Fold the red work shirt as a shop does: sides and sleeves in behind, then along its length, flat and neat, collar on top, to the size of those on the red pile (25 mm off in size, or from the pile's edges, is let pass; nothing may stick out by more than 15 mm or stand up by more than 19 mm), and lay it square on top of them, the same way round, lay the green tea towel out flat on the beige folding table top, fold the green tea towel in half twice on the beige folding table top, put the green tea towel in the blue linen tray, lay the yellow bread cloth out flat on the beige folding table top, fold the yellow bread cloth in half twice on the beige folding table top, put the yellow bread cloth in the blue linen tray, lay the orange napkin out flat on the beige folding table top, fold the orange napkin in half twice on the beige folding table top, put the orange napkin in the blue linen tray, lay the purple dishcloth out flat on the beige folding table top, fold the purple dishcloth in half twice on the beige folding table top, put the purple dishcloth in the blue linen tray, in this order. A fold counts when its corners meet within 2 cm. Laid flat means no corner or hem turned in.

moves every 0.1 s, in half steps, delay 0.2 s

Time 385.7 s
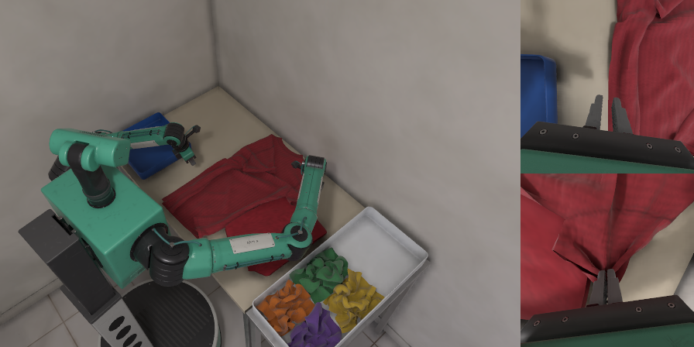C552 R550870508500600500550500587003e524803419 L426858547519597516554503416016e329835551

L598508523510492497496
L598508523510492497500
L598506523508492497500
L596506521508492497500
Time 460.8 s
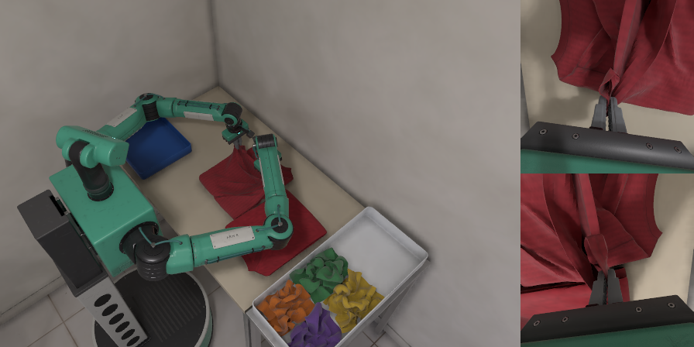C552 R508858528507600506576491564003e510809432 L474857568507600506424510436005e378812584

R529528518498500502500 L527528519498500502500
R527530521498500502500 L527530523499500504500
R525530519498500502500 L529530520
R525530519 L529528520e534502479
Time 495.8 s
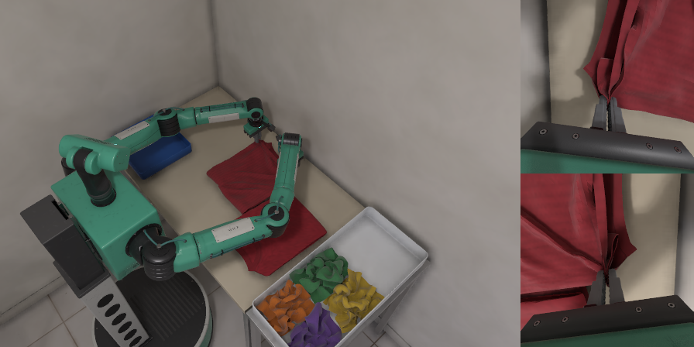C552 R529870541503600505576494565007e508816447 L494869589507600505424509436004e399816566

L498496500
hold
hold
R498496498
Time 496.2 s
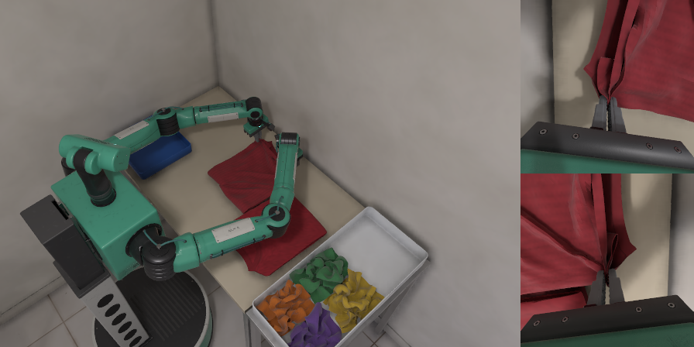C552 R530869542507600506576491564007e508815446 L495868589508599506424510436004e398816567

hold
hold
hold
R500498500
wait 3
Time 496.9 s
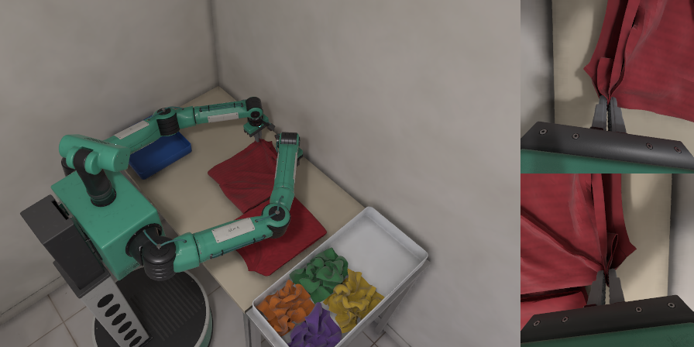C552 R530869542507600506576491564007e508815446 L495868589508599506424510436004e398816567

R500496502502500498500 L500498500502500498500
R503496506503500495500 L503496506504500497500
R508496511505500493500 L508496511505500495500
R514496516507500491500 L512494516507500491500
R519494522509500491500 L517496520509500489500
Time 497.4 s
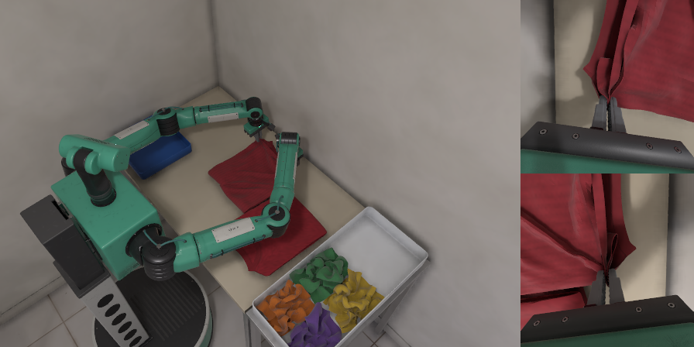C552 R531868543509599507576488564007e508814447 L496868590509599508424512436004e399816567

R522494525511500488500 L519494524511500488500
R522494527510500486500 L522494525510500486500
R522494527510500486500 L522492525510500486500
R522492527511500488500 L520492526512500486500
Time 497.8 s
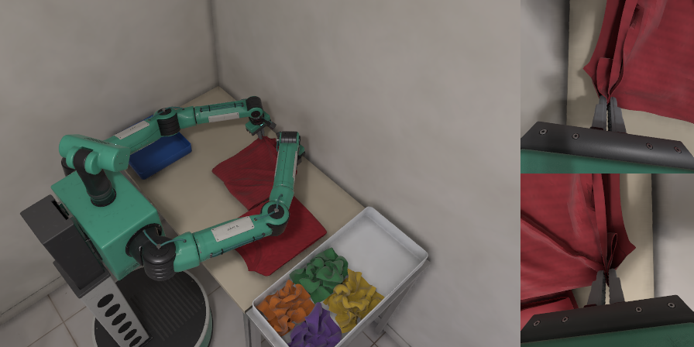C552 R535868548516598514574479563007e507814449 L500868595516598514425521437004e399816566

R522492527511500488500 L520492526512500486500
R522492525511500488500 L517492524511500488500
R522492525511500488500 L517492524511500488500
R522492527510500486500 L519490524511500488500
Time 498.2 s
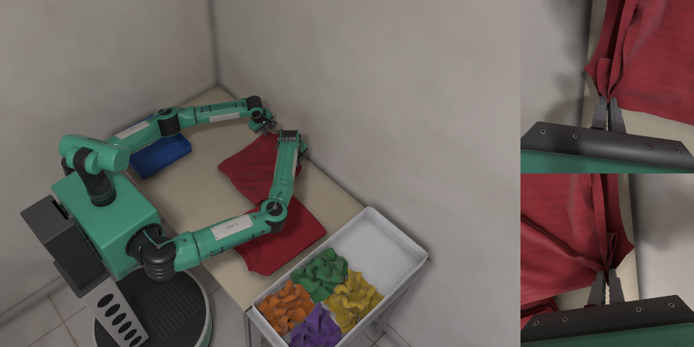C552 R540867553523595520573470562007e506814451 L504867600524595520427531439004e400816566

R520492528508500487500 L517490524510500486500
R517490524509500489500 L517490520509500489500
R517490520507500491500 L513492518507500491500
R512492513505500493500 L510492513507500493500
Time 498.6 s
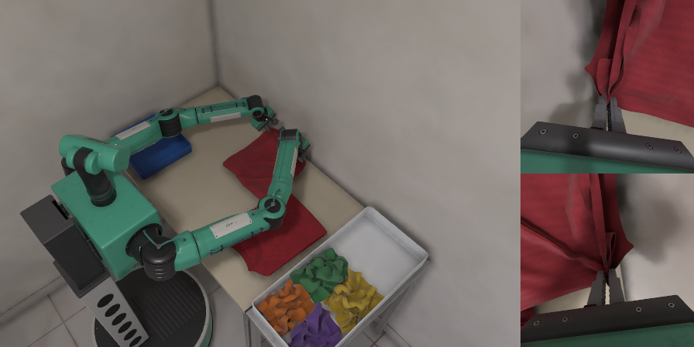C552 R545866559531591526570460559007e505814454 L509865605531591526430541442004e401816565

R505494507503500495500 L505494507
R500496502504500497500
hold
R500498498
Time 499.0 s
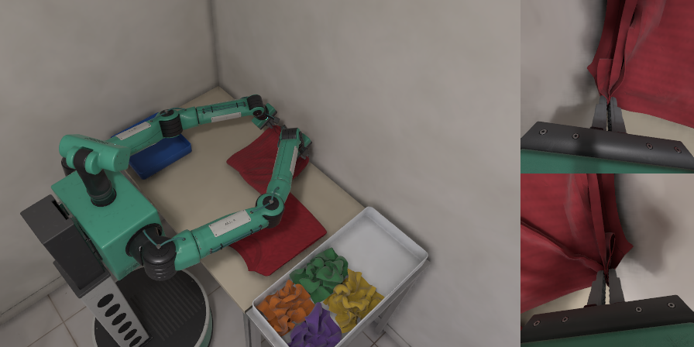C552 R548865562535589529567454558007e504813455 L511864608536589530432547443004e402815563

hold
L496498499500500498500
hold
hold
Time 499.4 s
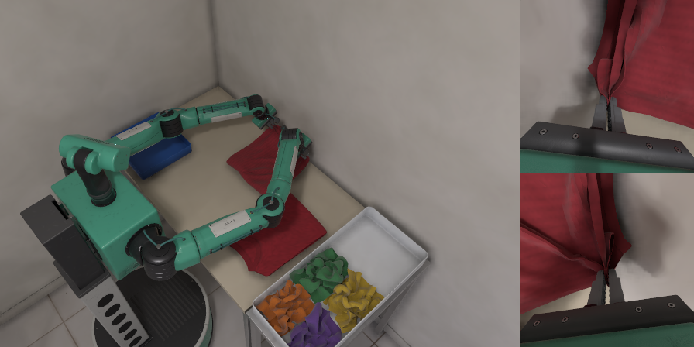C552 R548865563536588530567453557007e504814455 L511864608536588530432547443004e402815564

hold
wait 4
R496492499 L495492497
R495486497 L494486497
R494474497 L491474495e501484504
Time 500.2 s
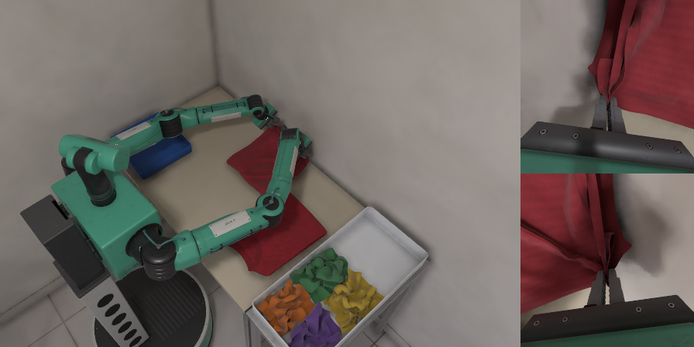C552 R548865562536588530567453557007e504813455 L511864608536588530432547443004e402815564

R493466495 L487466494
R486460490 L481460491
R480462485 L476462485502500498500
R475466479502500498500 L473464479503500495500
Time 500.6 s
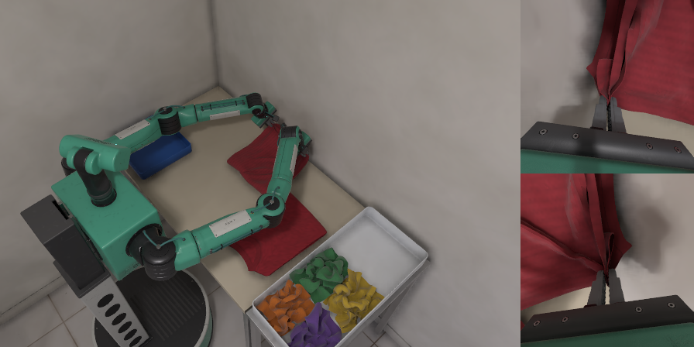C552 R547861562536588530567453557007e504812455 L510860608536588530432547444004e400813566

R471470478505500493500 L468470474505500495500
R466476472505500493495 L464476473505500493500
R461482469505500493500 L461482469505500493500
R461486467505500493500 L459488467505500493500
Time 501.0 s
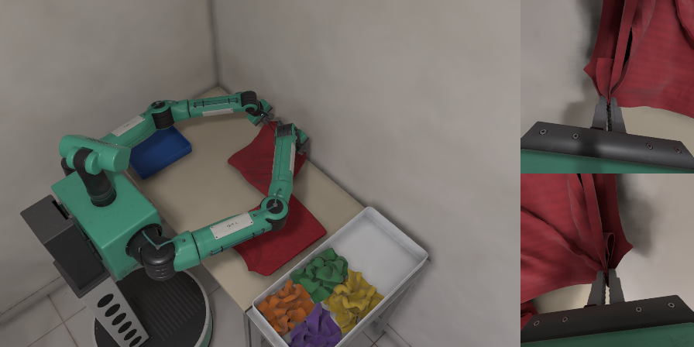C552 R543854559538587532566451556007e508809448 L505853604538587532433550445004e391812573

R461490465505500493500 L459490465505500493500
R461492465505500495500 L459492465503500494500
R459496465503500495500 L459496465503500495500
R459498465503500495500 L459498465503500495500
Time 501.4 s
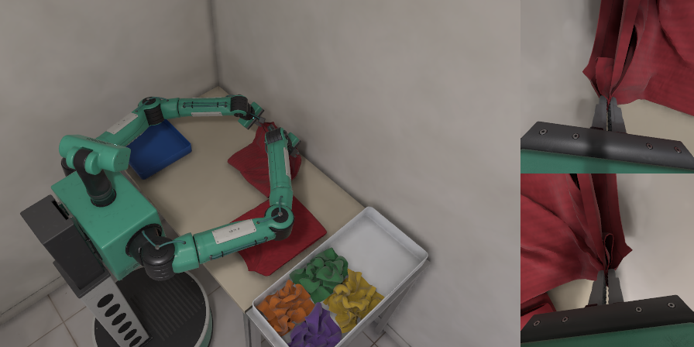C552 R535851552542584535564445554005e512808439 L497851597542583536436555446004e381813580

R459500465503500495500 L457500465505500495500e466506515
R457500464503500495500 L457500465505500495500
R457498465505500495500 L459498463503500495500
R459500465505500495500 L459500465503500495500
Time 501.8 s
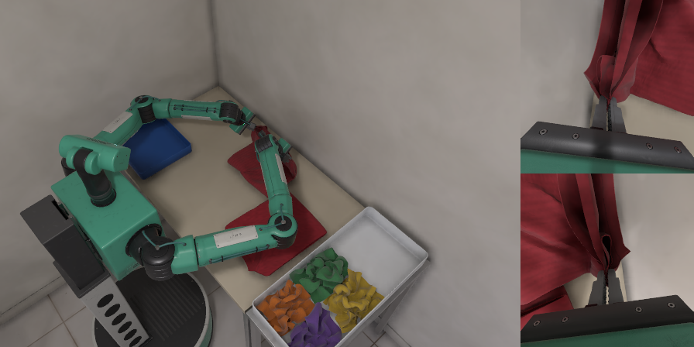C552 R525851544545581538562441553005e515808430 L488850589546580538439560448004e370815585

R459498465503500495500 L459500467503500495500
R463498469503500495500 L463500469503500495500
R468498474 L470500474
R479500481502500498500 L479498481502500498500
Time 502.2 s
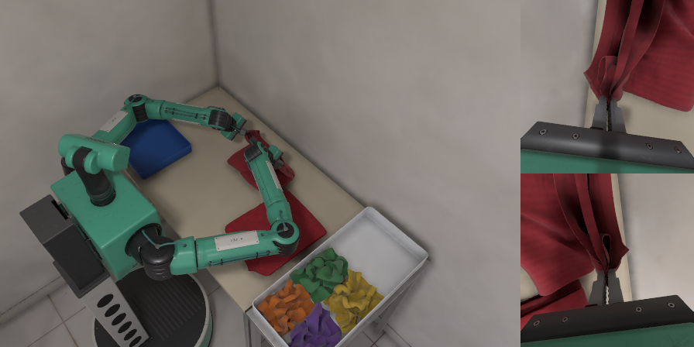C552 R518851538547579540560438551005e516809426 L480851583548578540440563450004e365816587

R488500487 L486498488e494496503
R493500495
hold
hold
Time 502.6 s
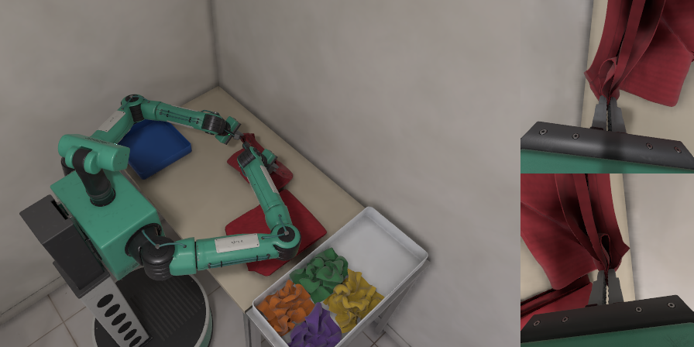C552 R513851534548577541559437550005e517810423 L476851579549577541441564450004e361817588

R498496498502500498500 L498498498
hold
hold
hold
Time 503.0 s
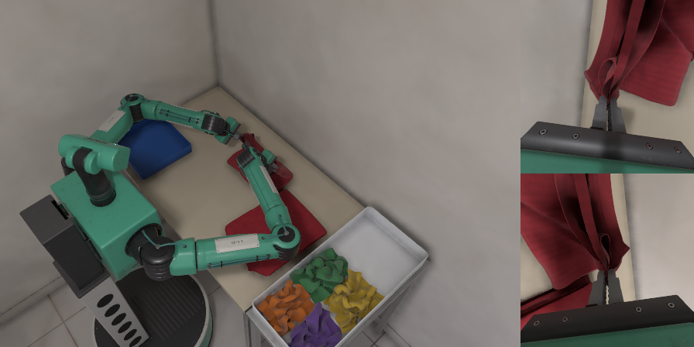C552 R513851534548577541559436550005e517810423 L475851579549577541441564450004e361816588

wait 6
B494500500
B482501500
B467503500
B453504500
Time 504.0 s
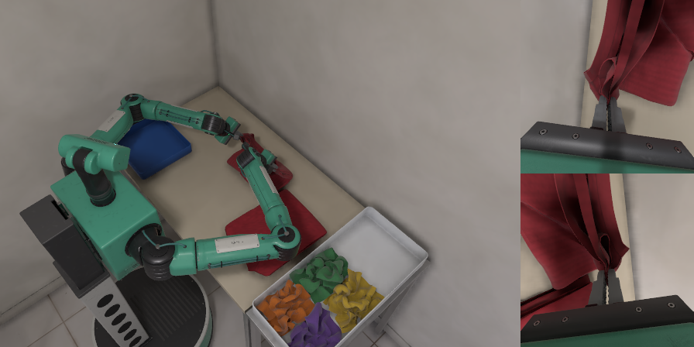C552 R513851533549577541559436550005e516810422 L475851579549577541441564450004e361816588

L491490495502500498500 B444504500
B440504500
R502502502 B441504500
B446504499
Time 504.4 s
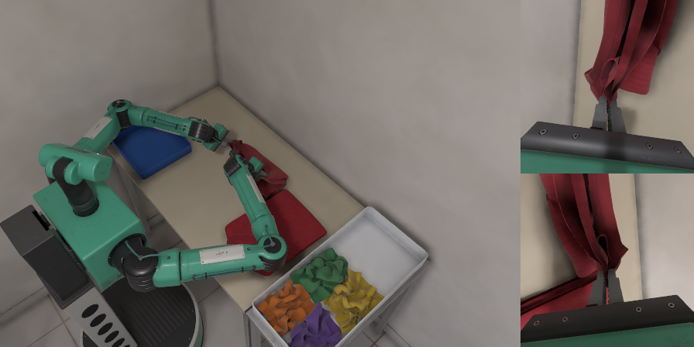C552 R498850521549577542558436550005e503810411 L461850567549577541441564451004e347816577

B456503499
B468502500
L502502502 B484501501
hold
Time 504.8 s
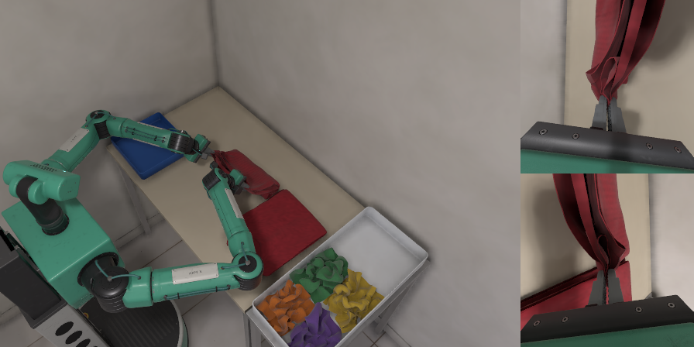C552 R481851507549577541558436550005e485810396 L444850552550576541441564451004e330816562

hold
hold
hold
hold
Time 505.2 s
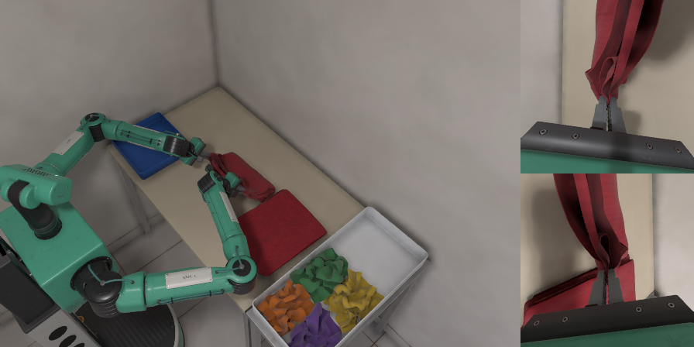C552 R479852505548577541559436550005e482810394 L442852551549577541441564450004e327816559

hold
hold
hold
hold
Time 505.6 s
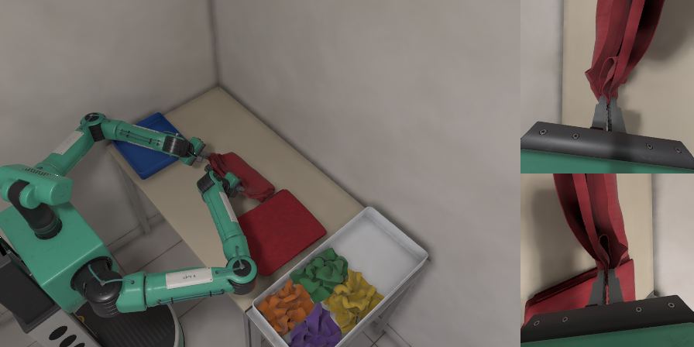C552 R478851504549577541558436550005e482810394 L441851550550576541441564451004e327816559

hold
hold
hold
hold
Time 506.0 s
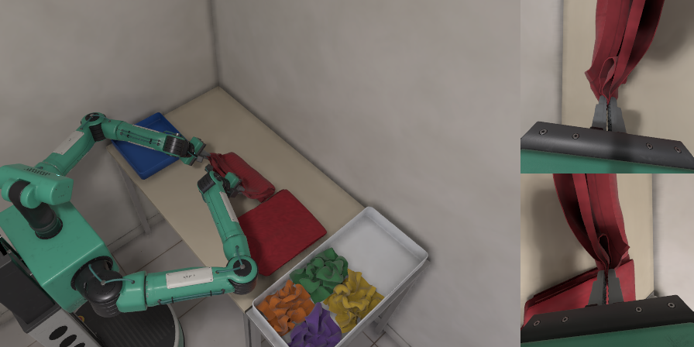C552 R479851505549577541558436550005e482810394 L441851550549577541441564451004e327816559

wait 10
B503500500
B510499500
B521498500
B532498500
B542497500
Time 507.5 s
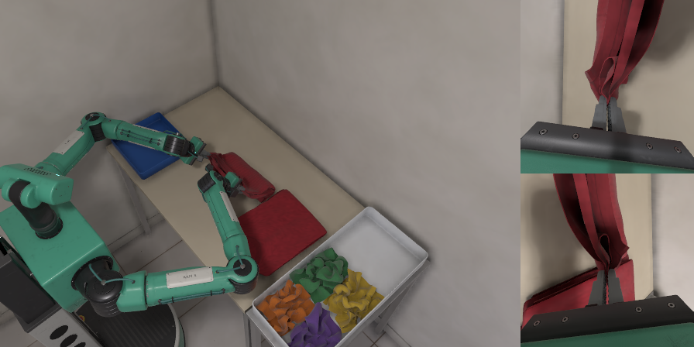C552 R479850505549577542558436550005e483810395 L442850551550576541442565451004e328816561

B548497500
B551497500
B550497499
B548496499
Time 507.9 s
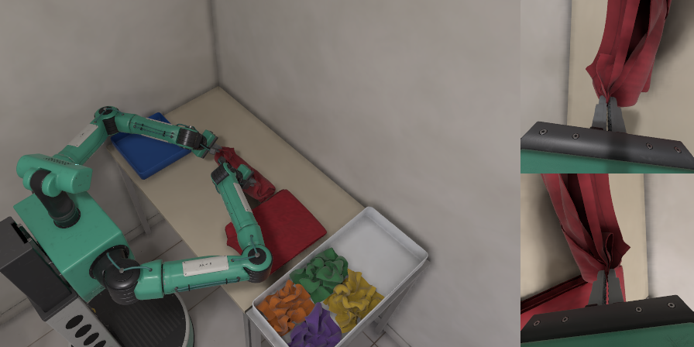C552 R492851516549577541559436550005e496810406 L455851562549577541441564451004e341816571

B542497500
B533498500
B523498500
B512499500
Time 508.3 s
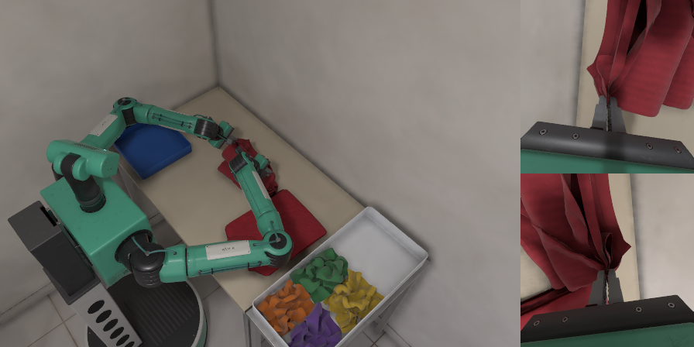C552 R508851529549577541559436550005e511810418 L470851574549577541441564451004e356816584

hold
hold
hold
hold
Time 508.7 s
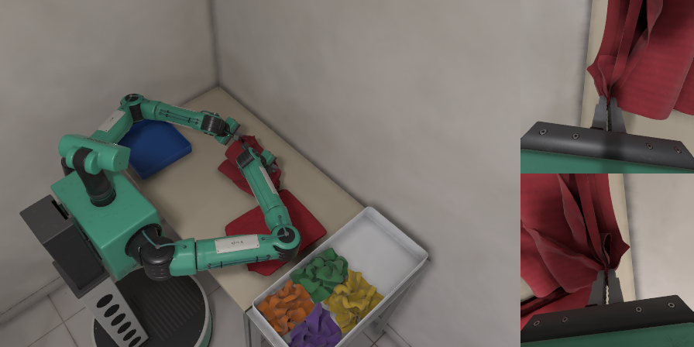C552 R513851533549577541559436550005e516810422 L475851578549577541441564451004e360816588

hold
hold
hold
R502496502 L502496502
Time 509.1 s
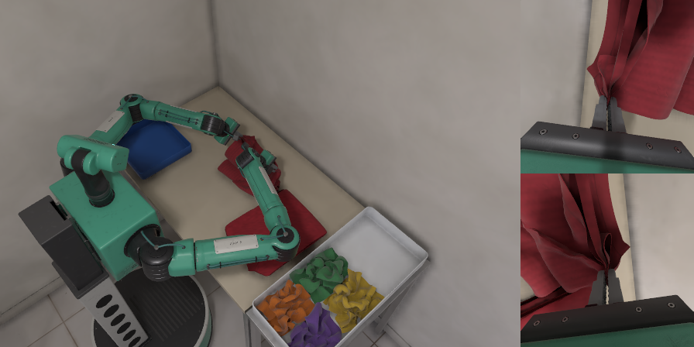C552 R513851533549577541559436550005e516810422 L475851578549577541441564451004e361816588

R509496507 L509496509
R521498517500500500500 L521498517500500500500
R530498526498500502500 L530498524498500502500
R539496531 L537498531
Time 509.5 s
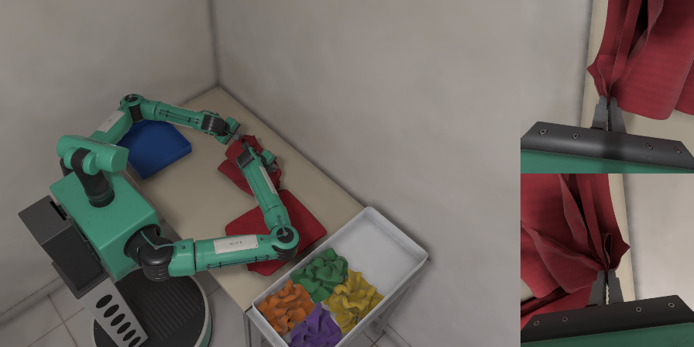C552 R513851534549577541559436550005e516810422 L476851579549577541441564451004e361816588

R543496536498500502500 L541496537498500502500
R546496538 L544496538498500502500
R546496538498500502500 L546496538498500502500
R546496538 L545498536
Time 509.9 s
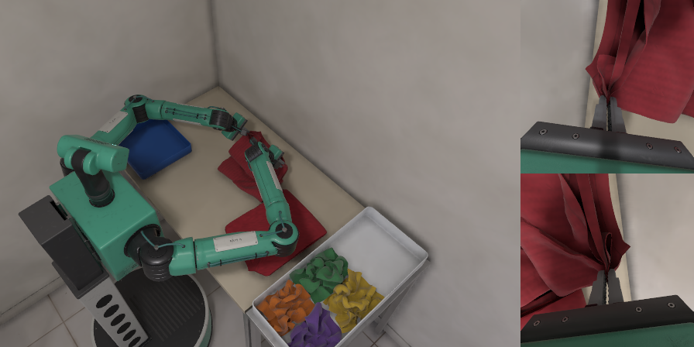C552 R521851540547579540560438551005e515810427 L483851586548578540440562450004e367816586

R545494536498500502500 L545498536498500502500
R543494536 L541496537
R541494535498502500500 L541492535
R539492533500502500500 L539490533500500500500
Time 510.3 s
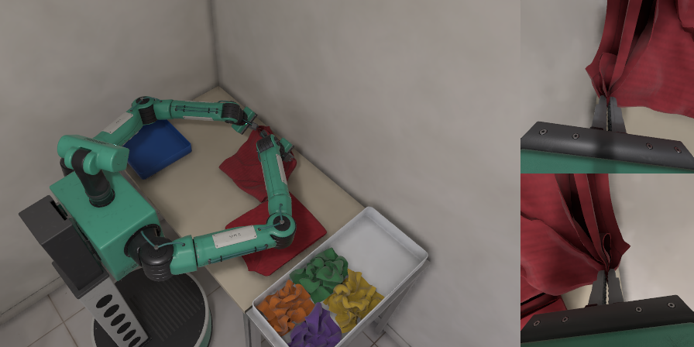C552 R532851549545581538561441552005e512809436 L495851595545581538438559448004e378814581

R537488531 L537490531e547484475
R536488529 L534488528
R534488528 L532486528
R530484526 L530484526
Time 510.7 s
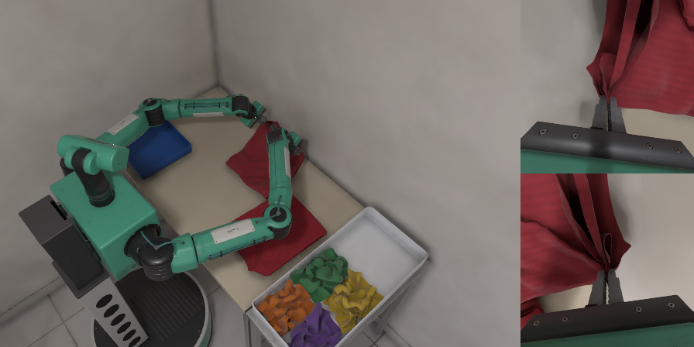C552 R541850557545581537562442552005e509809444 L503850602545581537438558448004e386811576

R527484523 L528486525
R525482521 L525484521
R523482517 L521482519
R516482512 L516482514
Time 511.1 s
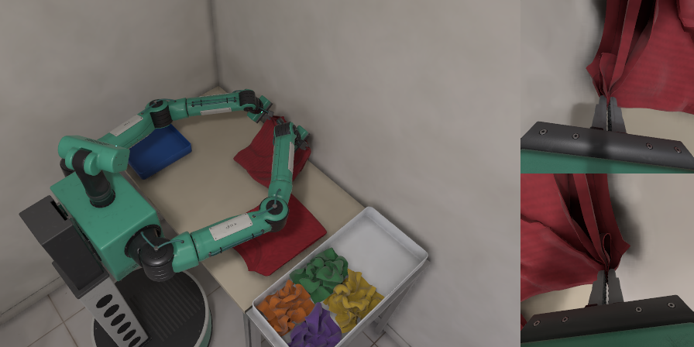C552 R547847562545581538562442552005e507807449 L509848607545581537438559448004e392810572

R509484509 L511484509
R505486505 L507488505
R503490504 L503490504
R500494500
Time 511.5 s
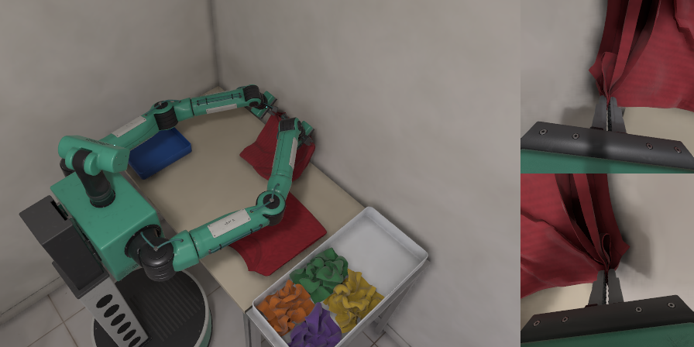C552 R551844565545581538562441552005e504806453 L513845611545581537438559448004e398808568

hold
hold
hold
hold
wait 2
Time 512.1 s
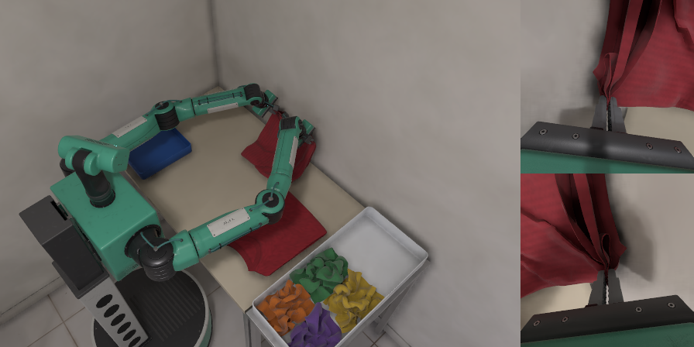C552 R552844566545581538562441552005e504805454 L514844611545581538438559448004e399807567

R498496498 L498494498
R498492498 L498490498
R498486498 L498484498
R498482498 L496480499
R496478499 L498476498
R496476499 L498474498
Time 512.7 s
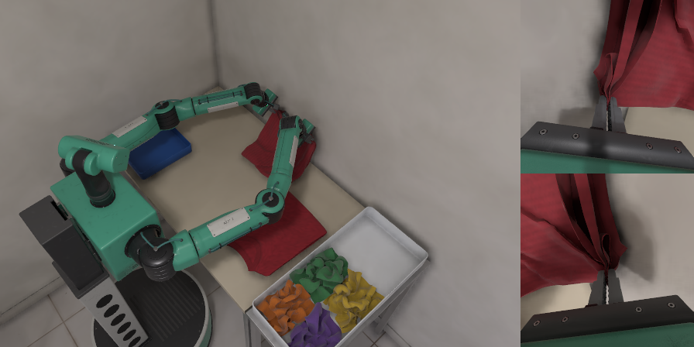C552 R552842566545581538562441552005e504805454 L514842611545581538438559448004e399806566

R496478499 L498476498
R497482496 L498478498
R498486498 L498482498
R498490498 L498488498
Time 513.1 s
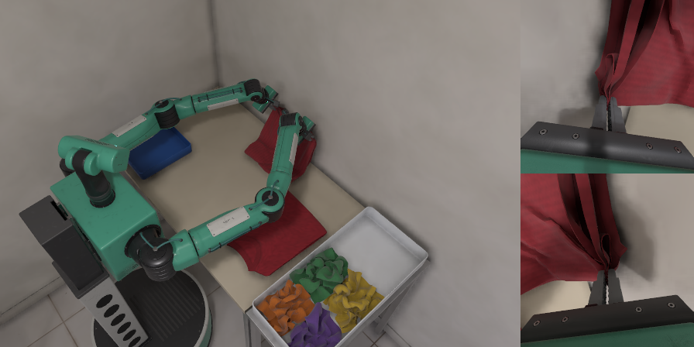C552 R552838566545581538562441552005e504803454 L514838612545581538438559448004e400804566

hold
L496496499
R498496498
hold
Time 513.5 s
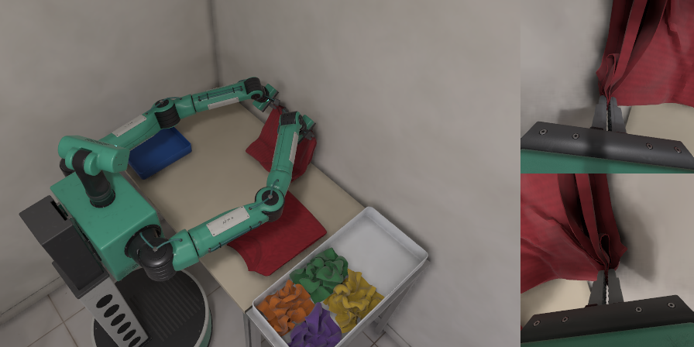C552 R552837566545581538562441552005e504802454 L515836612545581538438559448004e400803565

hold
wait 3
B500495500
B499486500
B498474500
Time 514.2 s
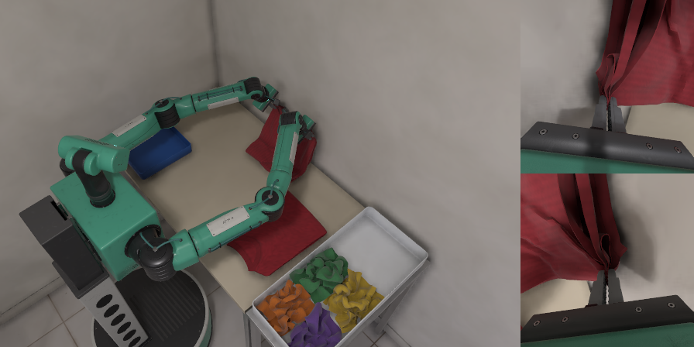C552 R552837566545581538562441552005e504802454 L515836612545581538438559448004e400803565

B497462500
B496452500
B496443500
B496438500
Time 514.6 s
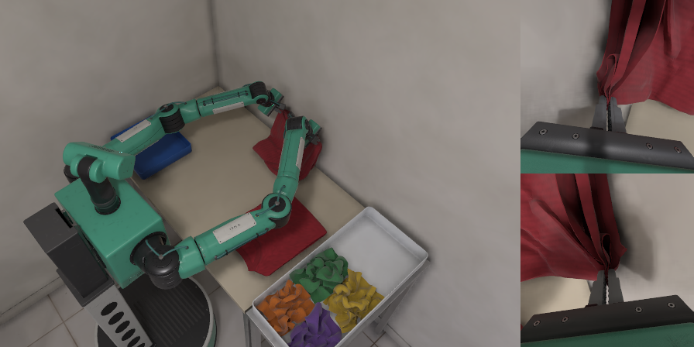C552 R559837557545581537562441552005e510802447 L522836603545581537438559448004e406803558

B495433500
B495433500
R497496496 B495433500
B495436500
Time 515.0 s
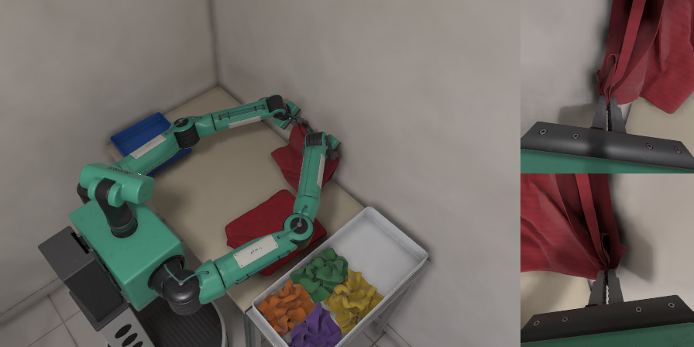C552 R576837536545581538562441552005e526802427 L539836582545581538438559448004e422803538

B496442500
B497449499
B497459499
B497469500
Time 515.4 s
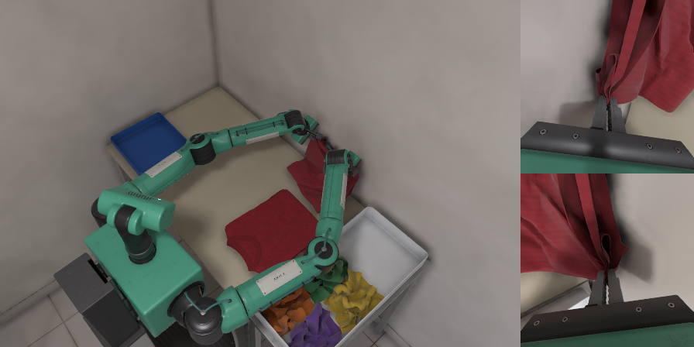C552 R593837516545581538562441552005e543802407 L556836562545581538438559448004e440803518

B498481500
hold
hold
hold
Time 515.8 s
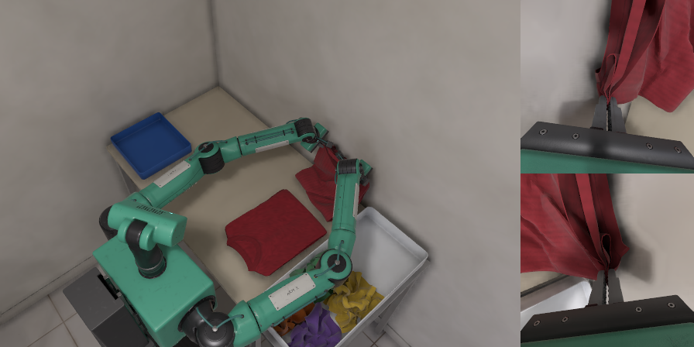C552 R600837506545581538562441552005e552802396 L564836553545581538438559448004e448803507

hold
hold
hold
hold
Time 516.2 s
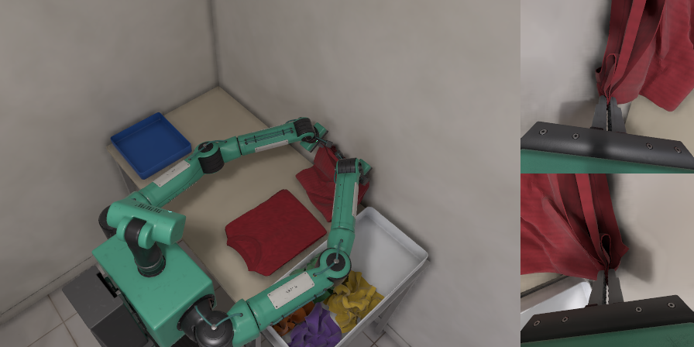C552 R600837507545581538562441552005e552802396 L563836553545581537438559448004e449803507

hold
hold
hold
hold
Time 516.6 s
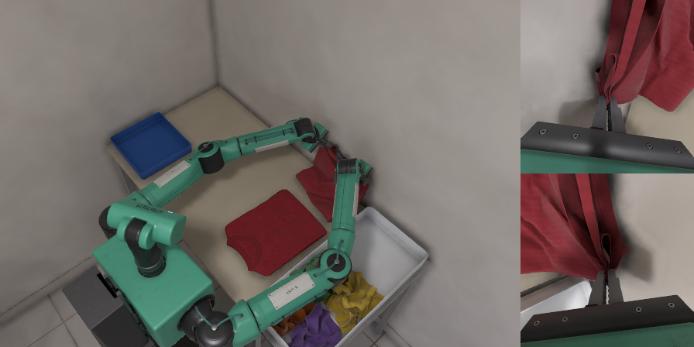C552 R600837507545581538562441552005e552802396 L563836553545581538438559448004e449803507

R499498494 L497498494
R499498490 L496500488
R500500482 L498502482
R501502476 L498502474
R498504468 L496504468
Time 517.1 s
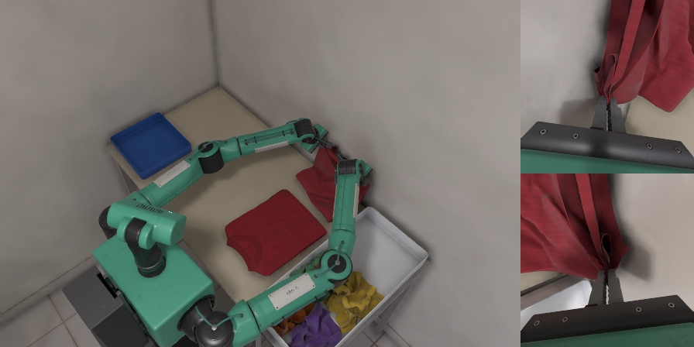C552 R600837506545581538562441552005e553802395 L563836552545581538438559448004e448803507

R489504467500498500500 L489506463
R481504464 L481508462500498500500
R475504465 L475506463
R467504464 L467506464
